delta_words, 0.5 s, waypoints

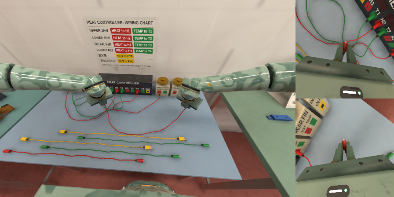R 228 438 352, 30 90 30, 70 0 -71, 12. L -259 437 375, -23 91 35, 83 -1 56, 13. Base. Camera 535, 0 73 68, 100 0 0

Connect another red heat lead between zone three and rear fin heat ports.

R left 31 down 26 away 89 ccw 34 close 12 L right 90 down 24 away 86 tipaway 1 cw 31 close 12 B500500500
